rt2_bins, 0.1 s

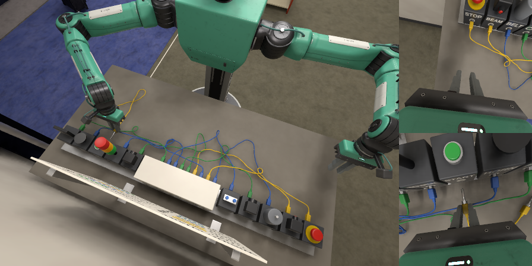R 594 -285 69, 24 1 -97, 0 -100 -1, 14. L 465 597 186, 27 0 -96, 1 -100 1, 21. Base. Camera 784 187 819, -38 -13 -91, -37 93 2

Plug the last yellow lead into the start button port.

0 129 128 126 128 128 128 255 128 128 128 128 128 128 207 128 128 128
